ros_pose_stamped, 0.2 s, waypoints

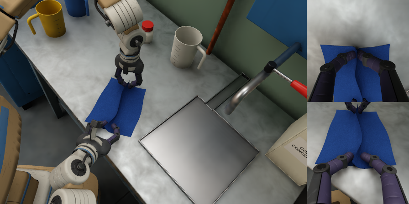R 322 230 813, 22 81 -54, 96 -27 0, 12, tips 0 -16 146, 0 12 147. L 364 395 816, 0 0 -100, 97 -24 0, 0, tips 0 5 145, 0 -10 146. Camera 402 -98 1490, 7 54 -84, 99 5 12
right_pose: {position: {x: 0.3216, y: 0.2305, z: 0.8128}, orientation: {x: -0.697, y: -0.531, z: -0.383, w: 0.292}}
right_gripper: {position: 0.0121}
right_thumb: {thumb_x: 0.0000, thumb_y: -0.0162, thumb_z: 0.1460}
right_index: {index_x: 0.0000, index_y: 0.0124, index_z: 0.1475}
left_pose: {position: {x: 0.3641, y: 0.3948, z: 0.8161}, orientation: {x: 0.788, y: 0.615, z: 0.000, w: 0.000}}
left_gripper: {position: 0.0000}
left_thumb: {thumb_x: 0.0000, thumb_y: 0.0050, thumb_z: 0.1454}
left_index: {index_x: 0.0000, index_y: -0.0098, index_z: 0.1461}

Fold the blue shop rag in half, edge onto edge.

right_pose: {position: {x: 0.3201, y: 0.2301, z: 0.8081}, orientation: {x: -0.699, y: -0.532, z: -0.378, w: 0.291}}
right_gripper: {position: 0.0007}
right_thumb: {thumb_x: 0.0000, thumb_y: -0.0112, thumb_z: 0.1460}
right_index: {index_x: 0.0000, index_y: 0.0054, index_z: 0.1465}
left_pose: {position: {x: 0.3631, y: 0.3952, z: 0.8136}, orientation: {x: 0.788, y: 0.615, z: -0.001, w: -0.001}}
left_thumb: {thumb_x: 0.0000, thumb_y: -0.0255, thumb_z: 0.1247}
left_index: {index_x: 0.0000, index_y: 0.0343, index_z: 0.1133}
